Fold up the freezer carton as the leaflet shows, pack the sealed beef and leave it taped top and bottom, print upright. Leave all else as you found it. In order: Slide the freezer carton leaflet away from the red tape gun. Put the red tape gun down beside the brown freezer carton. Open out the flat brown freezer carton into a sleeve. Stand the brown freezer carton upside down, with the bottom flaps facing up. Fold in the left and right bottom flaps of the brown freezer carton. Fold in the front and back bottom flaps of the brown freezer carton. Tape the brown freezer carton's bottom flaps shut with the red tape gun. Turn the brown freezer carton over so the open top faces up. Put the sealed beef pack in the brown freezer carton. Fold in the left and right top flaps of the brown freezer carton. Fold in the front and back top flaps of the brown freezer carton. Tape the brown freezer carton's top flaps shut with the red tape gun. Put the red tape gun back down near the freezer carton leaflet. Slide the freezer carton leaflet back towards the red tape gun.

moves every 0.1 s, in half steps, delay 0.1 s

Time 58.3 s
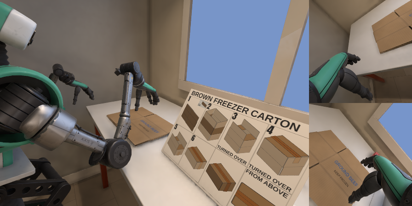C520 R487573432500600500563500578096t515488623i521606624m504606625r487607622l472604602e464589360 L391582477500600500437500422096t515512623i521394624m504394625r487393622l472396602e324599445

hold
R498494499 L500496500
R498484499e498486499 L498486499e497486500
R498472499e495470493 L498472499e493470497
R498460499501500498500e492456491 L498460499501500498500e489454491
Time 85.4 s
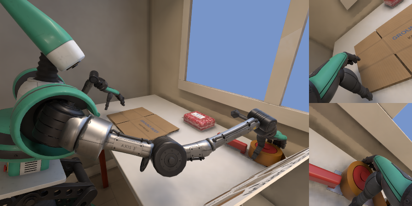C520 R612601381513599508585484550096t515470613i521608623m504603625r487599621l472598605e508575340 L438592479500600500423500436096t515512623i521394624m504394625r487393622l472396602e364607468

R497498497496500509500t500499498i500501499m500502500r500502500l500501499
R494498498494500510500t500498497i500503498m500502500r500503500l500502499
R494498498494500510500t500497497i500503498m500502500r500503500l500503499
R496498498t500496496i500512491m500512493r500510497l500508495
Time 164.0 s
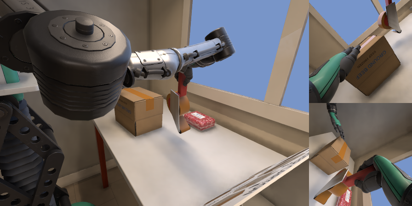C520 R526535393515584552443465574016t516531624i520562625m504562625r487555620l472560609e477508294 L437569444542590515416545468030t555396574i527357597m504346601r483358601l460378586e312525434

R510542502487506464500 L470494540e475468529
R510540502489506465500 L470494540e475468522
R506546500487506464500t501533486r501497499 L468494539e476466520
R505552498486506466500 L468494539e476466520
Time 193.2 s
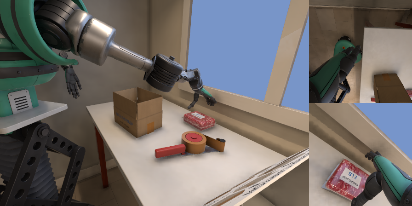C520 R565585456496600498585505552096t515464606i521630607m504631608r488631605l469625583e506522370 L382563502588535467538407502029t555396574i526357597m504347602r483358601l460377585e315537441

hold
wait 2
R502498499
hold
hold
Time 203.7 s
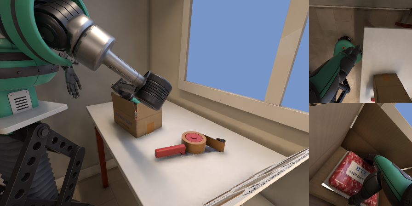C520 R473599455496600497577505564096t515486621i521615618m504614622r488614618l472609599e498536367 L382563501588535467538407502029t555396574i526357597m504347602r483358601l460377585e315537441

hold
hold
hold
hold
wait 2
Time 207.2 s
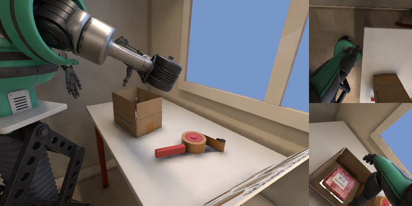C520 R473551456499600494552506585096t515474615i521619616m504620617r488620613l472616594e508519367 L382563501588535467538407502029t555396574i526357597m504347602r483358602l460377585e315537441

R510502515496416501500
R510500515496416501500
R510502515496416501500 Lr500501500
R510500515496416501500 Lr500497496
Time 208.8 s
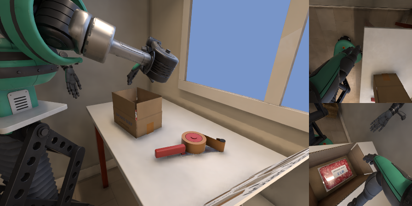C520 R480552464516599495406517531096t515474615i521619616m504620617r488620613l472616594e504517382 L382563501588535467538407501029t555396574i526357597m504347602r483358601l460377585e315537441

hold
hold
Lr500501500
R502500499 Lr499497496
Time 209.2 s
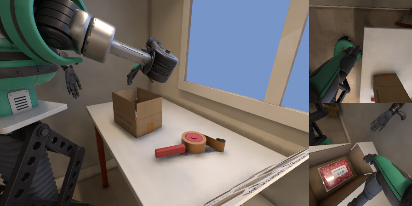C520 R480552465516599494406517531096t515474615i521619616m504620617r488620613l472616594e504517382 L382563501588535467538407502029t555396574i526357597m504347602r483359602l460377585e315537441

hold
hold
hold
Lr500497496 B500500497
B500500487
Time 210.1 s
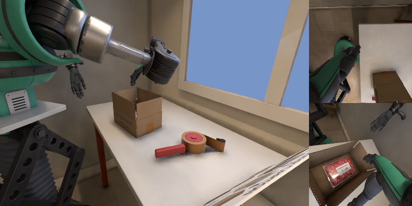C520 R488552456515599493410517539096t515474615i521619616m504620617r488620613l472616594e505517369 L394563501585535460538407498029t555396574i526357597m504347602r483358601l460377585e323537448

B499501428
B500501424
B499501422
B499500423
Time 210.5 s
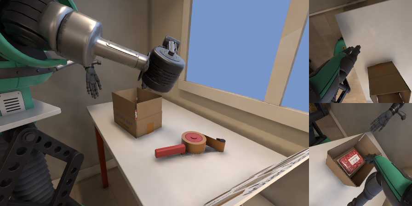C520 R504552433513599490420517557096t515474615i521619616m504620617r488620613l472616594e502517344 L421563497574535443536407490029t555396574i526357597m504347602r483358601l460377585e341537460

B499500427
B500500434
B500500443
B500500455
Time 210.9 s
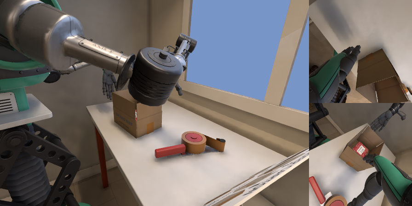C520 R515552408511599488433516572096t515474615i521619616m504620617r488620613l472616594e496517322 L447563487561535429534407483029t555396574i526357597m504347602r483358601l460377585e360537467

R499498502 B500500470
B500501485
hold
hold
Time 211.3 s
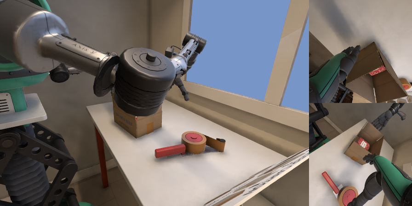C520 R518552398510599487438516577096t515474615i521619616m504620617r488620613l472616594e493517316 L455563482556535425533407481029t555396574i526357597m504347602r483358601l460377585e365537468

hold
hold
hold
Rt509505503i501502499m500501500
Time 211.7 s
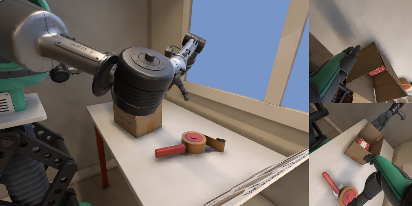C520 R518552398510599487438517577096t515474615i521619616m504620617r488620613l472616594e493517317 L455563482556535425533407481029t555396574i526357597m504347602r483358601l460377585e365537468

Rt540530505i502509495m500508499r500503499
Rt560561494i503513492m500519495r498510496l497502498
Rt553586474i504516488m500526489r496519489l493505495
Rt515593458i504512490m501522488r496519487l490506493
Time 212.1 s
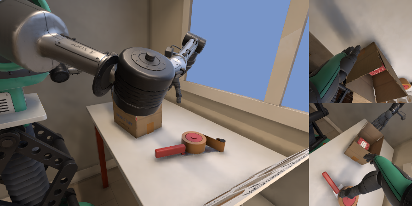C520 R517552399510599487438517577096t567515617i523630610m504634615r486627611l470616593e493517317 L455563482556535425533407481029t555396574i526357597m504347602r483358601l460377585e365537468

Rt484571463r497512491l492505494
Rt474541479i501505494m500505496l495503496
Rt481516494m500503497r499503497
Rt490505500i500503496l498503497
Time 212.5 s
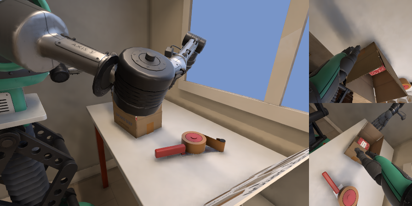C520 R518552398510599487438517577031t563601574i527641600m504652604r483643599l462620589e493517317 L455563482556535425533407481029t555396574i526357597m504347602r483358601l460377585e365537468

R497504501t494502500 L487490490508522492500e487490510
R497512501t497501500l499502497 L472478475518554479500e472480521
R497518501l500502497 L459472469523574471500e462468529
R497520503l500501499 L452472469523580471500e463470526
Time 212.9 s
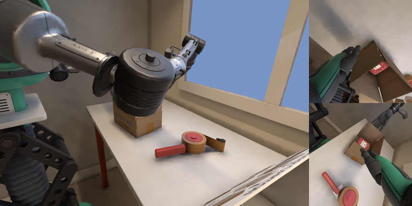C520 R517553399510599487438517577029t555604574i527643597m504654602r482645597l460622586e493518317 L451560479540537416518407467029t555396574i526357597m504347602r483358601l460377585e361533472

R497518503 L447474476523582471500e468474519
R495520502500502500500 L447478482523582471500e465468520
R497518501l500501499 L447482493524580469500e464468519
R497518501 L445486501524580469500e466474514
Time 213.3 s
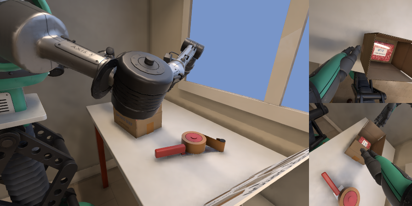C520 R516557399510599487439517577029t555604575i527643597m504654602r482645597l460623585e492519316 L439556474498548412475415454029t555396574i526357597m504347602r483358601l460377585e353527476

R497518503 L447492508524580469500
R495518502 L450496516523580471500
R496520500 L456506522522580468500
R497518501 L465514526521580466500
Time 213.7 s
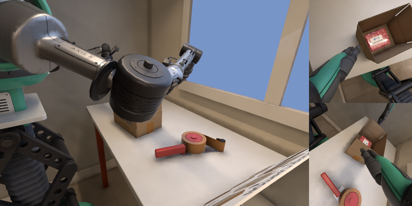C520 R516561400510599487439517577029t555604575i527643597m504654602r482645597l460624584e491520316 L427555477466566433434432468029t555396574i526357597m504347602r483358601l460377585e347524477

R498518504 L474524530519578465500
R497518503 L483530534517578464500
R497520503 L494532539518580462500
R497520503500502500500 L504532543518580462500
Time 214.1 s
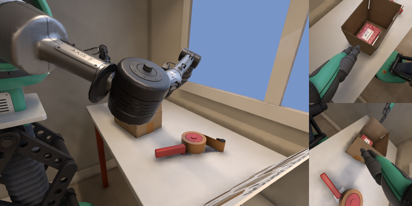C520 R515565400510599487439517577029t555604575i527643597m504654602r482645597l460624584e491522316 L422561485456583466411455505029t555396574i526357597m504347602r483358601l460377585e344524477

R497518503 L514532543518578462500
R497518501 L522532544518578462500r500501500
R497518501 L531528546518580462500r500497496
R497518503 L538526544518578462500
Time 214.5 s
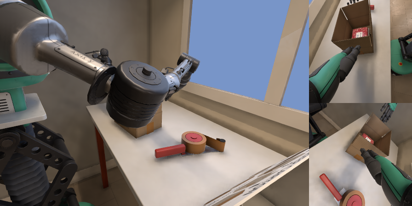C520 R515569401510599486440517578029t555604575i527643597m504654602r482645597l460624584e490523317 L426568495471596499417476551029t555396574i526357597m504347602r483360603l460377585e348525476

R497512503 L530518532514556473500
L513508514508526486500
R500500500 L503500503
hold
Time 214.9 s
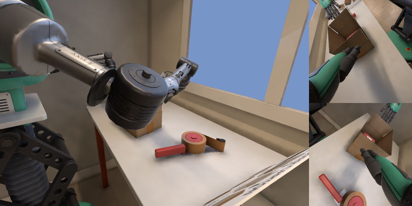C520 R514572401510599486440517578029t555604575i527643597m504654602r482645597l460624584e490524317 L431571501488598513435483574029t555396574i526357597m504347602r483358601l460377585e351526476

L500498500500500500500
R487498510 L514498487
R471494522498502499500 L535496469
R460494533497502497500 L547498455498502499500
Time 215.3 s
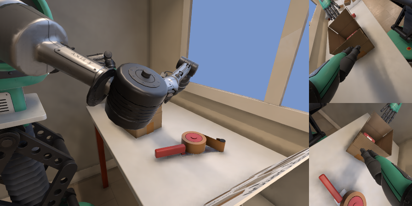C520 R513571402510599486440517578029t555604575i527643597m504654602r482645597l460624584e490524318 L433571500489599513435483574029t555396574i526357597m504347602r483358601l460377585e353527476

R462494538493500495500 L547506450
R463498541491500492500 L541522450495500496500
R464504543485500489500 L537538455492500494500
R468514541484500487500 L531552463489500491500m501495496
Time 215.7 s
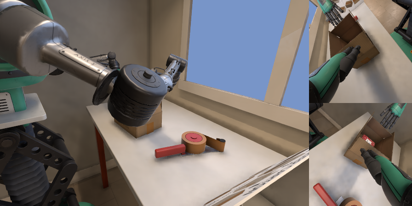C520 R505570410514597481442524578028t555604575i527643597m505652604r482645597l460624584e490525325 L442574490491599510434486574027t555396574i526357597m503351606r483358601l460377585e358530474

R473520534482500486500m499502497 L526560470486502487500m501494495
R478524526480500485500m499503496 L522562473483502484500m501496496
R486524518480500485500 L525560472481500483500m501498497
R491528511482500486500m498502498 L532554470483500484500r500501500
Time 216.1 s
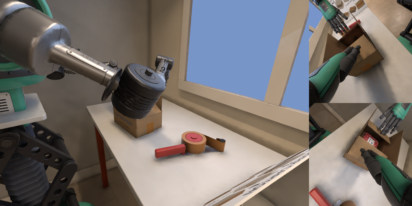C520 R501574416523592470444538574029t555604575i527643597m506653602r482645597l460624584e489526334 L448585484501600499434501575030t555396574i526357597m504345601r483358601l460377585e360536469

R496532505482500486500 L541546465486500487500r499497496
R499526502487500490500 L545538460487500490500m500499499r499496495
R502514501492500494500 L543532455489500491500m500498497r499495494
L542528453491500492500m499498497r499497495
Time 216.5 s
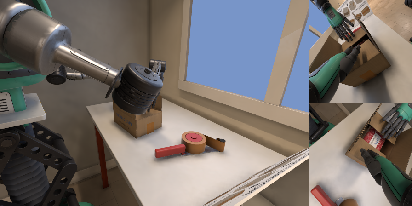C520 R500578417529588462447548570030t555604575i527643597m505655599r482645597l460624584e488526338 L456593476510599487435516574030t555396574i526357597m505347602r483357600l460377585e366541464

Rm498498502 L542524453492500492500m499498497r500498496
Rm498498503 L543522451492500492500m499498498r500498496
Rm498497503 L543522451492500492500m500498498r500500499e526512480
Rm498497503 L531516463494500493500m500498497r500501500e516508487
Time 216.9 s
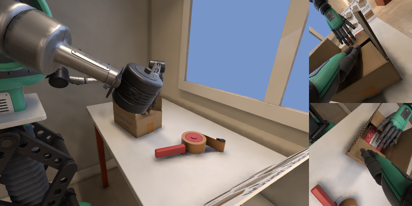C520 R500578417530587461447549569030t555604575i527643597m505655600r482645597l460624584e488526339 L465598465516597481436525573029t555396574i526357597m504346602r483357600l460377585e371544460

Rm498497503 L513508484r500501500
L503502497t500500501r500496495
Lm500498498
Rm498497504 Lm500498498r499495493
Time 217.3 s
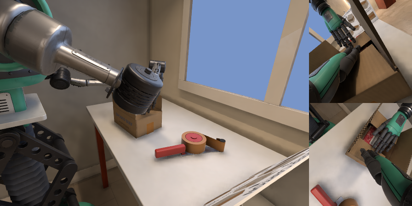C520 R500578417530587461447549569030t555604575i527643597m505654600r482645597l460624584e488526339 L468599462518596479437528572029t556396574i526357597m504347603r483359602l460377585e372544459

Re495508502 Lm500498497r499497496
Rm498496504e484524506 Lt500500501m500499498r500501500
Rm498496504e475536509
Rm498496504e471540512 Lt501501501m500499499r500497495
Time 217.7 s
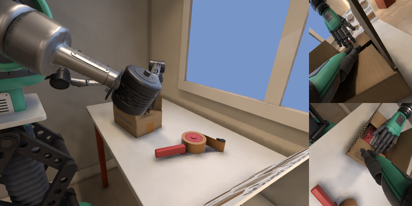C520 R500578417530587461447549569030t555604575i527643597m504654601r482645597l460624584e486530339 L468599462518596479437528572029t557397574i526357597m504347603r483360603l460377585e372544459

Rm498496505e469538513 Lm500498498r499495493
Lt500500501r499494492
Lm500498497r500496495
Lt501500500
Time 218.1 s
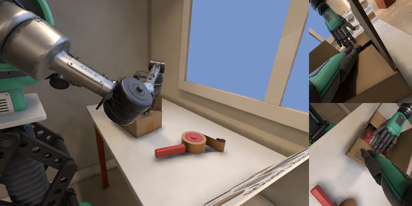C520 R500578417529587461447549570029t555604575i527643597m504654602r482645597l460624584e482535341 L468599462518596479437528572031t558397575i526357597m504346602r482357600l460377585e372544459

Rm499496504 Lt499499500r500501500
Lm500498498
R501502498498500499500 Lr500501500
R481478520507502505500 Lt498499500m500498497r499495494
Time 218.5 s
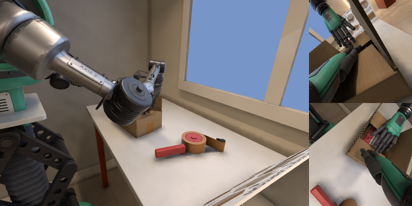C520 R500578417530587461447549570029t555604575i527643597m504653602r482645597l460624584e482535341 L468599462518596479437528572030t557396574i526357597m504346602r483360603l460377585e372544459

R453450545521504513500 Lr499494493
R440450533539510516500m500501500e482530477 Lt498500500m500501501r499494492
R445472496553518514500m501503497 Lt500500501
R455494463560526512500 Lt499500501m500502502r500498495
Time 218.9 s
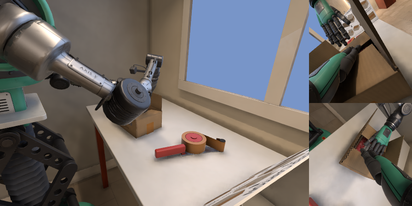C520 R490571423520595478447530580029t555604575i527643597m503652604r482645597l460624584e478541335 L468599462518596479437528572030t554395574i526357597m504345600r483356599l460377585e372544459

R461504449563528511500 Lr500501500
R461510444563528511500m501499500 Lr500499497
R459512443563528509500m500499500 Lt501501500m500503503r500499500
R458512445563528509500m500504495e385508351 Lm500503504r500499500
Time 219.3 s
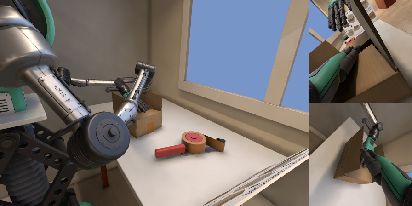C520 R481571415513597519464487592027t555604575i527643597m504648608r482645597l460624584e463548303 L468599462518596479437528572030t555396574i526357597m504345600r482355596l460377585e372544459

R459514448561528509500e375494371 Lt501501500r500501502
R465526455555526508500e391480399 Lt500500501
R474538465547522507500e425472427 Lt502501501m500504504
R493550482529516504500 Lt501500501
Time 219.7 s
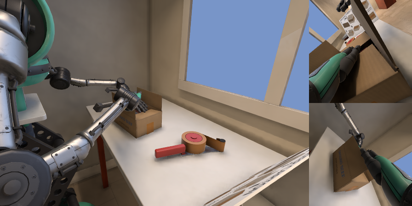C520 R473574407513583555483447583028t555604575i527643597m504650606r482645597l460624584e442545282 L468599462518596478437528572030t555396575i526357597m504345601r482355597l460377585e372544459

R508554497 Lm501504504
R522542514496502505500m500499500
R533524525488500512500m500503496 Lm501504505
R540522530481500518500m501501498
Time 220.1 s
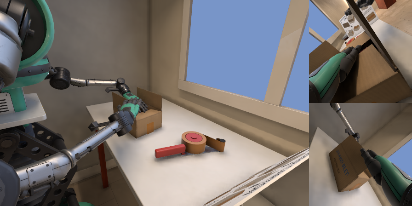C520 R475582408514578560489441580029t555604575i527643597m504653603r482645597l460624584e443547284 L468599462519596478437528572030t556396575i526357597m504346601r482355598l460377585e372544459

R543526531478500521500 Lt499500500m501504505
R534524523482500516500m501496503
Rm501496504
Rm501495504
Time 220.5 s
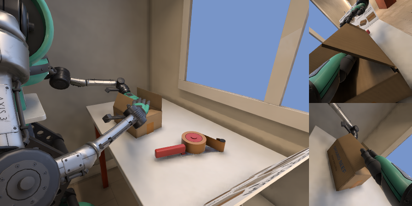C520 R482584413504585553495447585031t555604575i528644596m504656599r482645597l460624584e449550291 L468599462519596478437528572029t555396574i526357597m504346602r482355598l460377585e372544459

Rm500495504 Lt499500500
Rm500495504 L497504503
R503514499493500501500m501495504 L473498534t501500500m501504504
R504518502492500503500i498500501m501495503 L441488573t503501500
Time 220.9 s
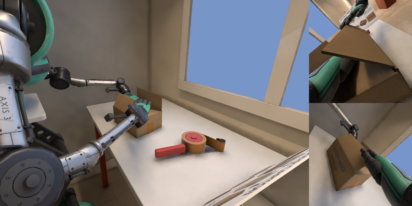C520 R482584413504585553495447585030t555604575i527643597m504655600r482645597l460624584e449550291 L467599462518596478437528572029t553396574i526357597m504347602r482355598l460377585e371544460

R504520502493500506500m501496502 L419482598t502501500
R503518503493500506500m501498500 L414478605m500499499
R506514502i498499501m501499499 L424462602m499498497r500499499
R507514503492500503500i498498502 L436446599m499500500r500501500
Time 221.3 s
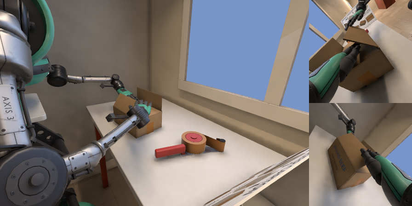C520 R482586414502586551496449586031t555604575i527646594m504654599r482645597l460624584e450550293 L452594481519596479437528572030t555396574i526357596m505347602r482355597l460377585e363540466

R507514505i498497503 L460424585499494502500
R507516505492502503500i498496504m501499501 L480410568498484504500
R507518505492502503500i498496504m501500502 L512424518498464506500e453488513
R506518502491500505500i498496504m500499502 L542450461497444507500
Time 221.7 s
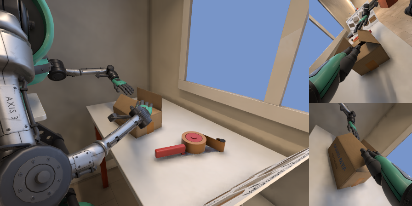C520 R483587415500586550497450586030t555604575i527646594m505653599r482645597l460624584e451551294 L445578497519596480431528567029t555396574i526357597m504347602r482356597l460377585e358534471

R504516502492500503500i498497503m500499502 L561472422497432507500
R504516502492500503500i499496504 L569476410498430506500r500499500
R504518500492500503500i499497502m501499502 L572476407496428505500
R504520500492500503500i499495504m501499503 L571478409496430505500
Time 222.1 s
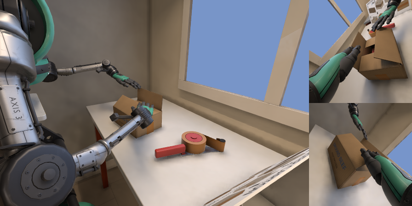C520 R484589415498587549498451587030t555604575i526645596m504653600r482645597l460624584e452551296 L457572483521597488407523527029t555396574i526357597m504347602r483355597l460377585e347538468

R504518500490500502500i500497502 L574476408497430503500e529538467
R503518499492500503500i500497502 L574476408497430503500e561554448
R503518499492500503500i500499499 L564486416497436503500
R501520498492500503500i500499500m502498503 L550504428498444504500
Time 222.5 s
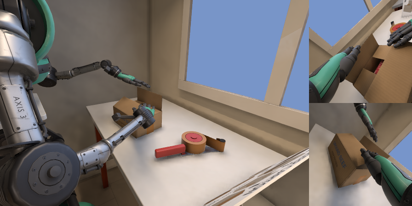C520 R485591416496588547500453588030t555604575i526644597m504654601r482645597l460624584e453551298 L471567465521598495404520478029t555396574i526357597m504347602r483355597l460377585e357547459

R501518498492500503500i500501497m502497504 L526524448501464503500
R501518498i500500498 L504538469
R500514500493500501500i500502496 L494534489
Ri500501496m502495505 L496518498500500500500
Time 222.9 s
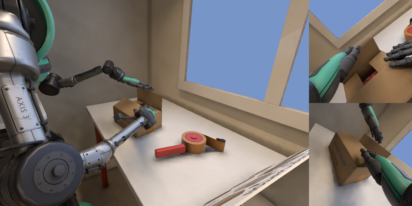C520 R485593416494589545501455589031t555604575i527645596m504655600r482645597l460624584e453552299 L475573456520598500411518459030t555396574i526357596m504347602r483355597l460377585e361552451

R499508497i500503494m502495506 Li500501502
Ri500503493 L501504498i500501502
Ri500499501 L499504497
Ri500495507m502495506 L488514493502500496500
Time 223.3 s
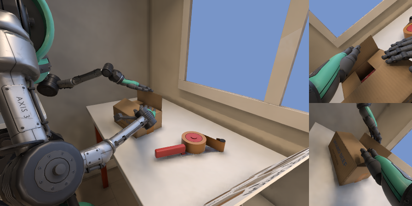C520 R485593416494589544501456590033t555604575i527648589m504656600r482645597l460624584e453552299 L475573456521598500411519459030t555396574i526355596m504347602r483355597l460377585e360552451

Ri500495508 L475526483505500493500
R497508497i500498504 L465536474508500491500i501502503
Ri500497504m501495506 L462544471508500491500l500502503
Ri500498502 L464552472508500491500i500505505l500503504
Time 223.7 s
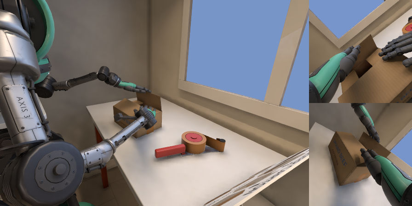C520 R485593416494589544501456590031t555604575i527645595m505655600r482645597l460624584e453552299 L471577453529596506413528460032t555396574i527353593m504346601r483353596l460375582e351555447

Ri500498502 L468558473508498492500r499502502l499503504
Ri500498502 L474566480507498494500i500506506l499503503
R499506497i500498503 L480572485504500495500r499503502
R507474494m503495505 L486568492503500497500i499506507l499504505
